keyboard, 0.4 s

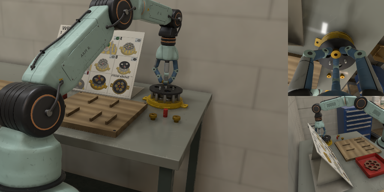R 106 322 1217, 1 100 0, 84 0 -54, 22, tips 0 -19 145, 16 9 146, -17 10 146. Base. Camera 409, 2 31 95, 100 -6 0

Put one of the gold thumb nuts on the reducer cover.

> d1 s1 e50 x15 thumb 0 -2 1 index 3 2 2 middle -4 2 3
